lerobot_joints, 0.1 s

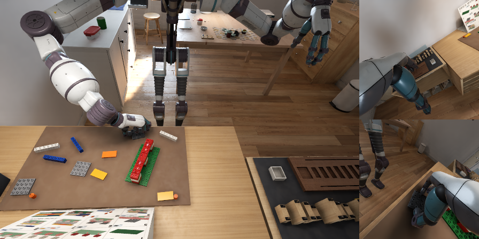R joints 82 51 -95 92 116 -56 -79, 582 -190 16, -6 1 -100, -26 97 2, 33, tips 24 21 138, 24 95 139, 8 54 84. L joints 8 59 44 127 70 -100 14, 455 544 411, 0 0 -100, -100 0 0, 119, tips 21 13 152, 30 -130 154, 6 -130 154. Torso joints 533. Base. Camera 1140 -51 748, -66 9 -74, 6 100 6
{"right_j1.pos": 81.6, "right_j2.pos": 50.8, "right_j3.pos": -95.4, "right_j4.pos": 91.9, "right_j5.pos": 115.6, "right_j6.pos": -56.5, "right_j7.pos": -79.5, "right_grip.pos": 27, "right_thumb_x.pos": 23.7, "right_thumb_y.pos": 21.4, "right_thumb_z.pos": 137.6, "right_index_x.pos": 24.0, "right_index_y.pos": 95.0, "right_index_z.pos": 138.5, "right_middle_x.pos": 8.4, "right_middle_y.pos": 53.8, "right_middle_z.pos": 84.5, "left_j1.pos": 8.2, "left_j2.pos": 59.2, "left_j3.pos": 44.3, "left_j4.pos": 127.0, "left_j5.pos": 70.4, "left_j6.pos": -100.1, "left_j7.pos": 13.6, "left_grip.pos": 100, "left_thumb_x.pos": 21.4, "left_thumb_y.pos": 13.5, "left_thumb_z.pos": 151.9, "left_index_x.pos": 29.9, "left_index_y.pos": -129.6, "left_index_z.pos": 153.6, "left_middle_x.pos": 5.7, "left_middle_y.pos": -130.1, "left_middle_z.pos": 154.5, "t1.pos": 532.8, "forward.pos": 0.0, "left.pos": 0.0, "turn_left.pos": 0.0}

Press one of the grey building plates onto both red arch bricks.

{"right_j1.pos": 81.7, "right_j2.pos": 50.9, "right_j3.pos": -95.3, "right_j4.pos": 92.0, "right_j5.pos": 115.7, "right_j6.pos": -56.6, "right_j7.pos": -79.4, "right_grip.pos": 15, "right_thumb_x.pos": 23.8, "right_thumb_y.pos": 25.6, "right_thumb_z.pos": 136.9, "right_index_x.pos": 24.7, "right_index_y.pos": 90.3, "right_index_z.pos": 137.2, "right_middle_x.pos": 8.4, "right_middle_y.pos": 54.8, "right_middle_z.pos": 81.5, "left_j1.pos": 8.2, "left_j2.pos": 59.2, "left_j3.pos": 44.3, "left_j4.pos": 127.0, "left_j5.pos": 70.4, "left_j6.pos": -100.1, "left_j7.pos": 13.6, "left_grip.pos": 100, "left_thumb_x.pos": 21.4, "left_thumb_y.pos": 13.5, "left_thumb_z.pos": 151.9, "left_index_x.pos": 29.9, "left_index_y.pos": -129.6, "left_index_z.pos": 153.6, "left_middle_x.pos": 5.7, "left_middle_y.pos": -130.1, "left_middle_z.pos": 154.5, "t1.pos": 532.8, "forward.pos": 0.1, "left.pos": 0.0, "turn_left.pos": 0.0}
